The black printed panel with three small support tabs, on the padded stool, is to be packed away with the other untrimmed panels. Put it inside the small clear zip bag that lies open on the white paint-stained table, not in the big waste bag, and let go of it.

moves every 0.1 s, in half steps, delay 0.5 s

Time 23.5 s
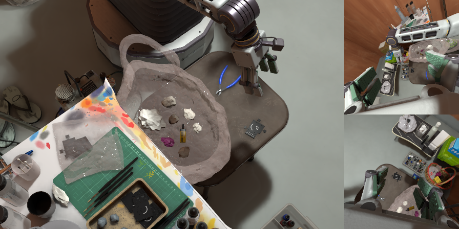C566 R562742384539588474445500417075e477720473 L562678462477552417422541547112e572726573

R498512501e504526494 L498514501e507526488
hold
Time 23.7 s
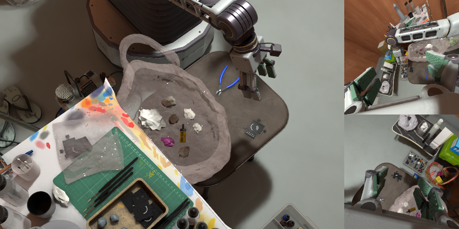C566 R562748384539588474445500417075e477726473 L562685462477551417422541547112e572733574

hold
hold
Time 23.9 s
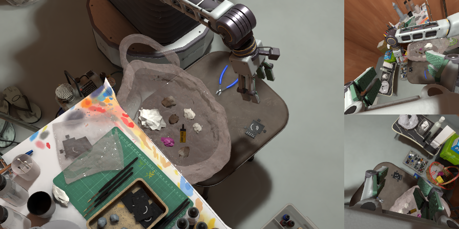C566 R562753384539588474445500417075e478731473 L563689462477551417422541547112e572737574

hold
R500506500506500508500
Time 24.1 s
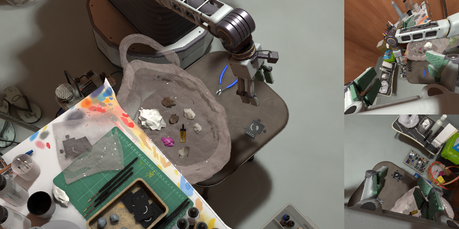C566 R562755384539588474445500417075e478733473 L562692462477552417422541547112e572739573

R500512500511500517500
R502516499515500526500
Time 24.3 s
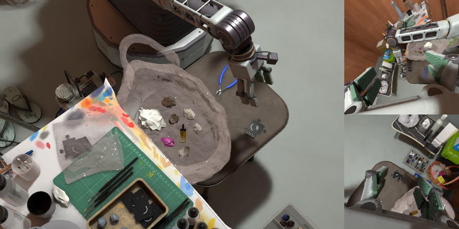C566 R562755384539588474445500417075e478734473 L562692462477551417422541547112e573741572

R504522500520500532500
R504520500522502532500
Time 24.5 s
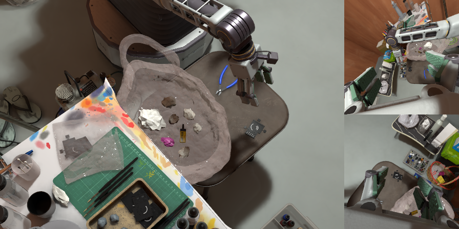C566 R562755384539588474445500417075e478734473 L562692462477551417422541547112e573741572

R500518500519502531500
R500512500516500523500
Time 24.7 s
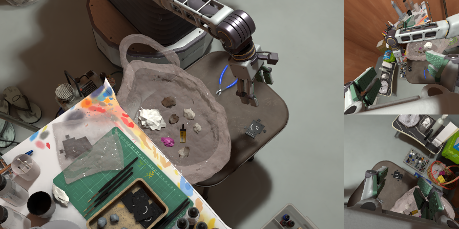C566 R562756384536590477445500416075e480732470 L562692462477551417422541547112e573741572

R500506500510500515500
R498502501504500509500
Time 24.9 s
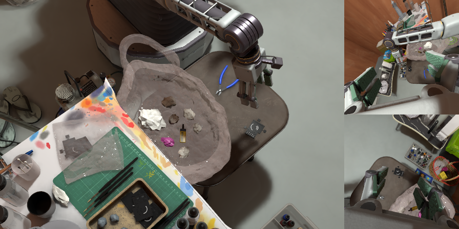C566 R563759383526595483445500416075e484726465 L562692462477551417422541547112e573741572

hold
hold
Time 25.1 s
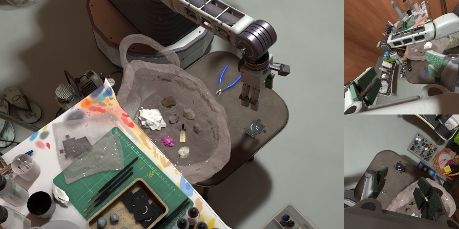C566 R563762383514599491445500417075e488720460 L563692462477551417422541547112e573741572

hold
R498502501 L498502501
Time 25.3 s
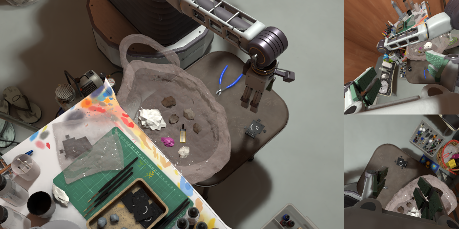C566 R564763383506600496445500417075e491715457 L563692462477551417422541547112e573741572

R498514501e499512494 L498514501e499516498
R498528501e499528494 L498528501e501532497
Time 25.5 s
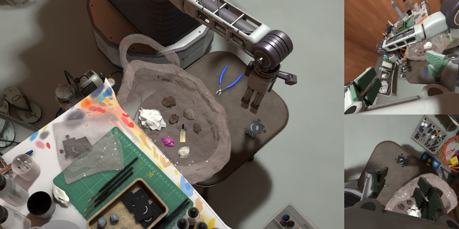C566 R564764383503600498445500417075e491714457 L562692462477551417422541547112e573741572

R498540501e502538495 L498540501e499542498
R498546501e503536496 L500546500e496544506
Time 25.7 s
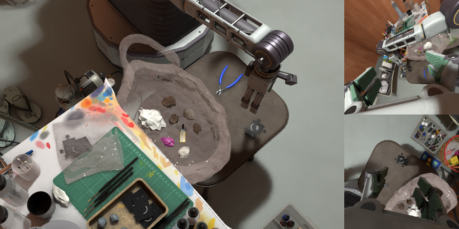C566 R564764383503600497445500417075e491714457 L562692462477551417422541547112e573741572

R499546503e503536496 L499548503e496544506
R499540503e503536496 L499540503e499542503
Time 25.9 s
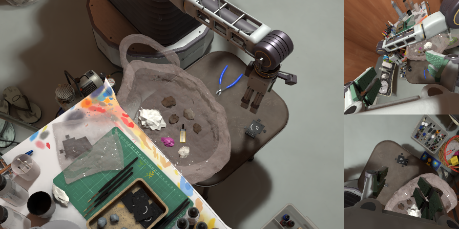C566 R564764383503600497445500417075e491714457 L562693462477551417422541547112e573741573

R498536501e503536496 L498538501e501540497
R498538501e503536496 L498538501e501540497
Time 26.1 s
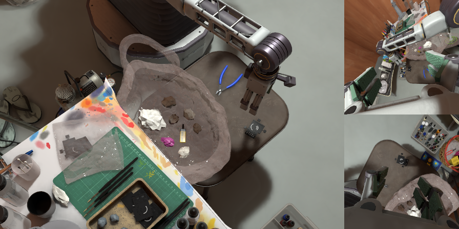C566 R564769383503600498445500417075e491720456 L562697462477552417422541547112e572747573

R498536501e503536496 L498536501e503540496
R498536501e503536496 L498536501e503540496
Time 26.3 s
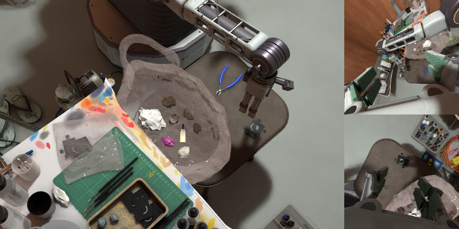C566 R564775383503600498445500417075e491724457 L563703462477552417422541547112e572751574

R498534501e503534496 L498536501e501540497
R499536503e503534496 L498536501e501540497
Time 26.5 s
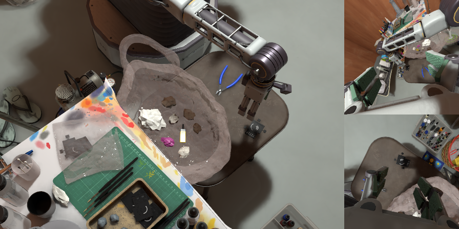C566 R564779383503600497445500417075e491729457 L563708462477551417422541547112e572756574

R499536503e503534496 L498536501e499540498
R498536501e503534496 L498536501e499540498
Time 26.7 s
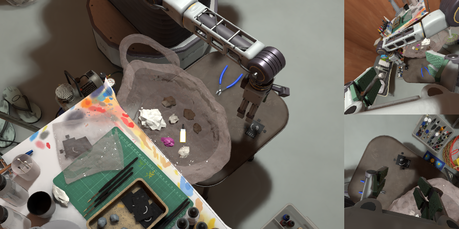C566 R564784383503600497445500417075e491733457 L563712462477551417422541547112e572761574

R498536501e503534496 L498536501e502540499
R498534501e503534496 L499536503e502538499
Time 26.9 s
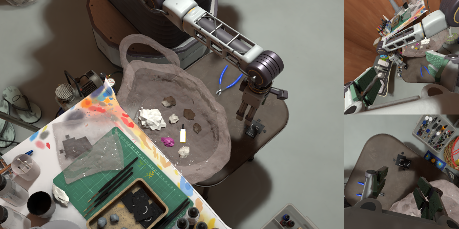C566 R564788383503600497445500417075e491738457 L562717462477551417422541547112e572765574

R499530503e503534496 L499530503e504538494
R498518501e502528495 L500518500e505530488
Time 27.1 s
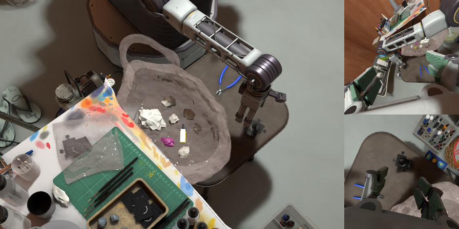C566 R564792383503600497445500417075e491742457 L562721462477551417422541547112e572769574

Re502510495 Le504514489
L498498501
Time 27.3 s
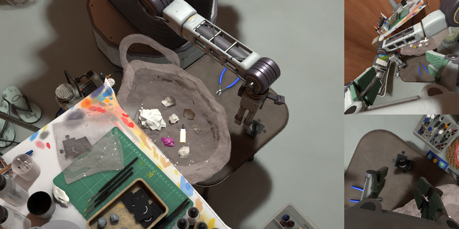C566 R564797383503600497445500417075e491746457 L562725462477551417422541547112e572773574

hold
R499500503
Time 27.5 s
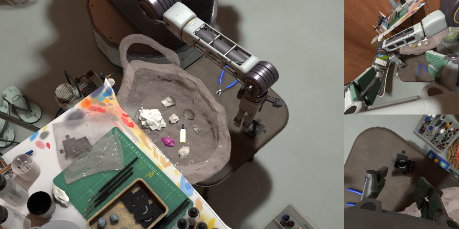C566 R564801383503600497445500417075e491751457 L562729462477552417422541547112e572778573

hold
R498502501
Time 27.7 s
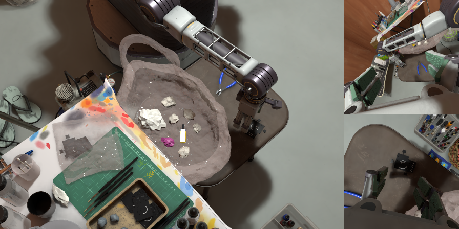C566 R564803383503600497445500417075e491753456 L563731462477551417422541547112e573780572

R498514501503500501500
R499530503504500503500
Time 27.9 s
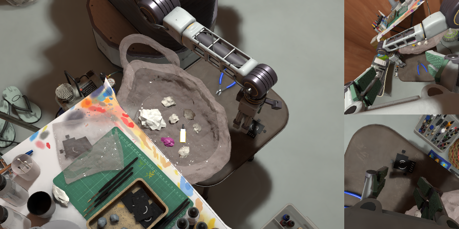C566 R564802383503600497445500417075e491753456 L562731462477551417422541547112e573779572

R499532503502500504500
R499526503
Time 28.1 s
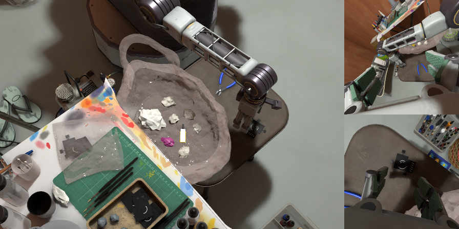C566 R564802383503600497445500417075e491753456 L562731462477551417422541547112e573779572

R500520500500500500500
R498520501
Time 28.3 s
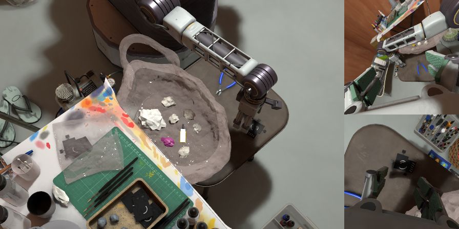C566 R564803383503600497445500417075e491753456 L562731462477551417422541547112e573779572

R498518501
R496516502
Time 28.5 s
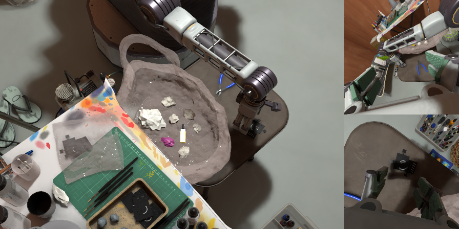C566 R564807383502600499445500417075e492751455 L563731462477551417422541547112e573779572

R498508501
hold
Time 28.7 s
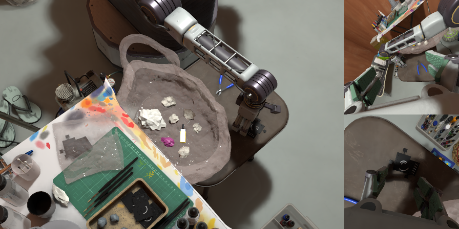C566 R564809383501600499445500417075e492751455 L563731462477552417422541547112e573779572

R496508502
hold
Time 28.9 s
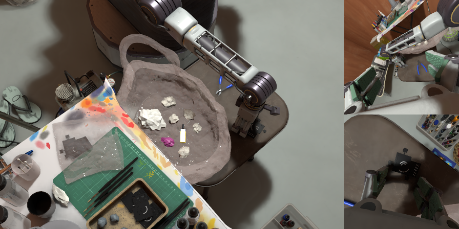C566 R564812383501600500445500417075e492750455 L562731462477551417422541547112e573779572

hold
R496502502498500501490
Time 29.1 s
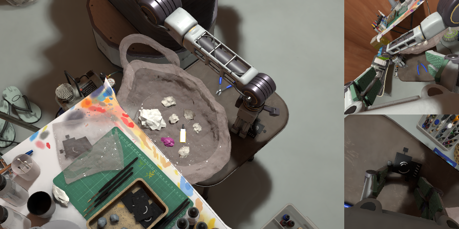C566 R564813383501600500445501417076e492750455 L562731462477551417422541547112e573779572

R498498501498500501490
R498496501498500501479
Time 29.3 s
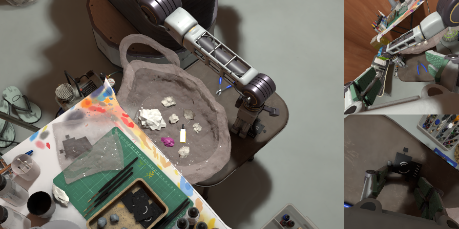C566 R564813383501600500445501417075e492749455 L562731462477551417422541547112e572779572

R496500500 L498498501
hold
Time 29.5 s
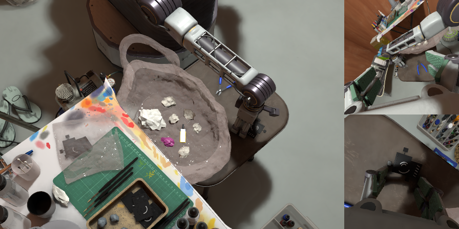C566 R564813383501600500445501417075e492750455 L562731462477551417422541547112e573779572

hold
hold
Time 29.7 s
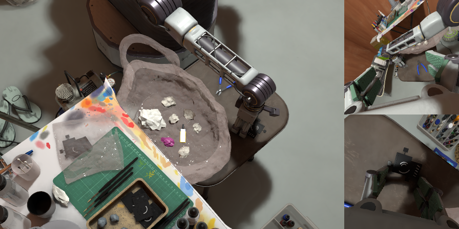C566 R564813384501600501445501416067e492749455 L563731462477551417422541547112e573779572

R496500500498500501492
R496486500
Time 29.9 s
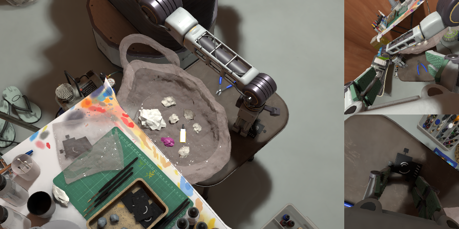C566 R564812384501600501445501417059e492749455 L563731462477551417422541547112e573779572

R496468502497498499500
R499448503495494494500
R499436503491486486500
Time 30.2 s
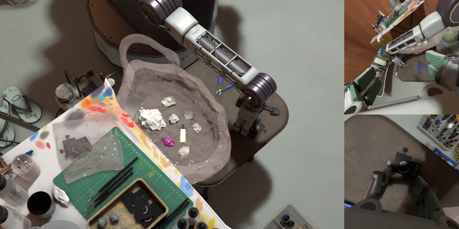C566 R564812384501600500445501417059e492749455 L563731462477551417422541547112e572779572

R497432504487480482500
R495430504484476481500
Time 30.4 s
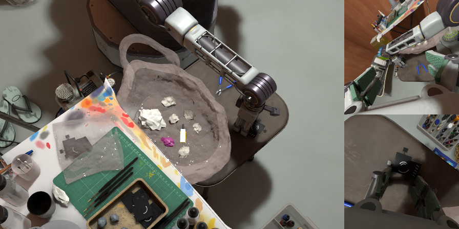C566 R564812383501600500445500417059e492750455 L563731462477551417422541547112e572779572

R497434504484476481500
R499440503485478483500
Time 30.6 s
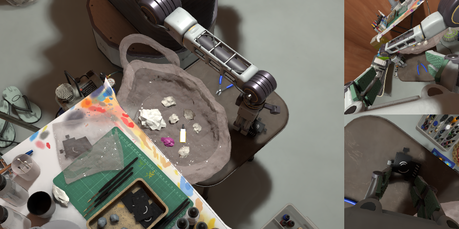C566 R564807383503600498446500416059e491752456 L563731462477551417422541547112e572779572

R498454501488484488500e481518502
R496468502492490493500e486510498
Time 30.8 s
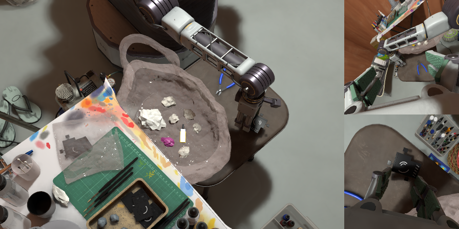C566 R563799384510599493453499412059e488758459 L563731462477551417422541547112e572779572

R498484501496494495500
R501492502
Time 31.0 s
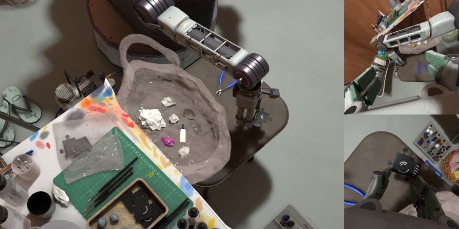C566 R563792384518598488461496408059e486762462 L563731462477551417422541547112e572779572

hold
hold
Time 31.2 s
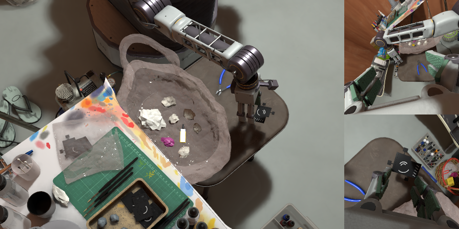C566 R563787384524596484466493406059e484764463 L563731462477551417422541547112e573780572

R495488498494488501500
R491476495488474503500
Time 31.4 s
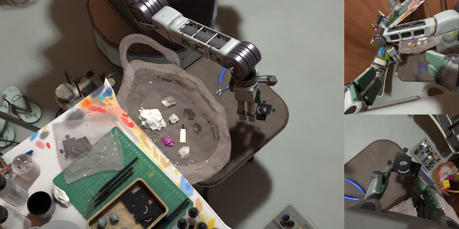C566 R563785384526595483468492406059e483765463 L563731462477551417422541547112e573780572

R486464494482460504500
R483454493476448505500
R480448492469440509500
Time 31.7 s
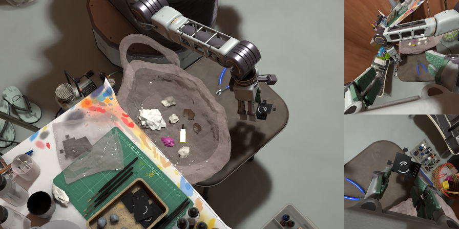C566 R563785384526595483469492405059e483765463 L563731462477551417422541547112e573780572

R479440488464434513500
R476440487463430516500e451494455
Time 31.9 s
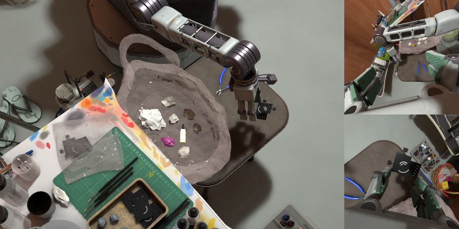C566 R562784384527595482475489404059e481765462 L563731462477551417422541547112e573780572

R473440486463430520500e447488450
R468442484463434525500
